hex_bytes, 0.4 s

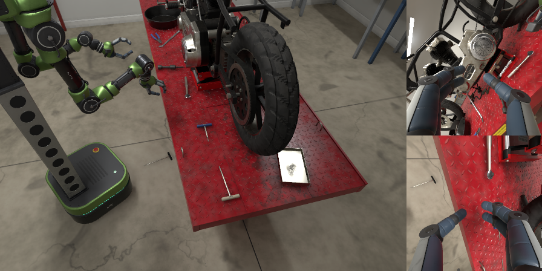R -228 1048 1241, 52 82 22, 82 -55 12, 27, tips 0 -23 145, 12 21 147, -12 21 147. L -407 856 1401, 97 0 24, 8 94 -33, 33, tips 0 26 146, 12 -24 147, -12 -25 146. Base. Camera 1906, 2 76 65, 100 -2 0

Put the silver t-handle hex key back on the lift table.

5CD42197996971185AC9A800800800800800800800800800800800800800800800BD9800800800800800800800800800800800800
